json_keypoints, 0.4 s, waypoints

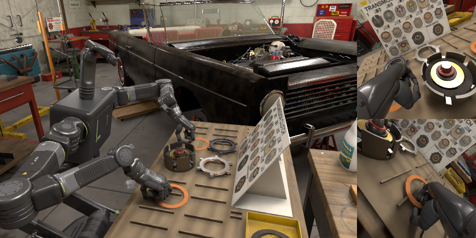R 415 -287 11, 0 0 -100, 98 19 0, 12, tips 17 28 107, 18 66 108, 6 43 74, -10 40 66, -21 39 60. L 490 35 55, -5 -30 -95, -98 18 0, 0, tips 17 -40 106, 19 -50 107, 7 -44 68, -10 -41 60, -21 -41 55. Base. Camera 589 -1014 642, -11 91 -40, 99 11 -3
{"right": {"points": [414.8, -287.0, 130.9, 399.3, -289.5, 10.9, 430.4, -283.5, 11.0], "thumb": [17.5, 28.0, 106.5], "index": [17.7, 66.2, 108.0], "middle": [6.4, 43.2, 74.3], "ring": [-9.6, 40.3, 66.2], "little": [-20.8, 38.8, 59.5]}, "left": {"points": [496.3, 71.3, 169.7, 480.1, 37.2, 55.3, 499.8, 33.6, 55.4], "thumb": [16.8, -40.1, 106.1], "index": [19.4, -50.2, 107.2], "middle": [6.8, -43.8, 68.3], "ring": [-9.6, -41.1, 60.2], "little": [-21.2, -40.5, 55.0]}, "base": [0.0, 0.0, 0.000]}

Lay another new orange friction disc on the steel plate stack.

{"right": {"points": [414.4, -287.1, 130.8, 403.4, -288.8, 10.8, 425.6, -284.5, 10.8], "thumb": [17.4, 33.0, 106.5], "index": [18.7, 57.6, 108.1], "middle": [6.4, 43.2, 74.0], "ring": [-9.7, 40.2, 65.9], "little": [-20.4, 38.9, 58.4]}, "left": {"points": [496.0, 71.9, 169.7, 480.0, 37.5, 55.4, 499.6, 33.9, 55.5], "thumb": [17.7, -41.7, 104.7], "index": [19.4, -48.9, 106.3], "middle": [6.8, -43.7, 69.0], "ring": [-10.5, -40.5, 60.8], "little": [-21.0, -40.5, 55.0]}, "base": [-0.3, 0.0, 0.000]}
